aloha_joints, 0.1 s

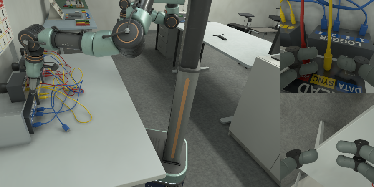R joints -14 12 124 12 -105 -75, 350 -271 168, 8 1 -100, 14 99 2, 24, tips 0 -21 129, 12 20 130, -12 20 131. L joints 3 42 87 47 -72 -62, 507 463 160, 33 -9 -94, -47 85 -24, 25, tips 0 22 129, 12 -21 131, -12 -20 130. Torso joints 887. Base. Camera -33 1041 580, 15 -83 -53, -98 -20 5
[0.060, 0.726, 1.512, 0.827, -1.256, -1.085, 0.20, 0.000, 0.022, 0.129, 0.012, -0.021, 0.131, -0.012, -0.020, 0.130, -0.244, 0.213, 2.165, 0.215, -1.825, -1.309, 0.19, 0.000, -0.021, 0.129, 0.012, 0.020, 0.130, -0.012, 0.020, 0.131, 0.887, 0.000, 0.000, 0.000]

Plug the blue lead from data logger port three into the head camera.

[0.004, 0.772, 1.597, 0.856, -1.257, -1.025, 0.23, 0.000, 0.024, 0.129, 0.012, -0.022, 0.131, -0.012, -0.022, 0.130, -0.245, 0.214, 2.167, 0.216, -1.825, -1.308, 0.19, 0.000, -0.022, 0.129, 0.012, 0.020, 0.130, -0.012, 0.021, 0.131, 0.887, 0.000, 0.000, 0.000]
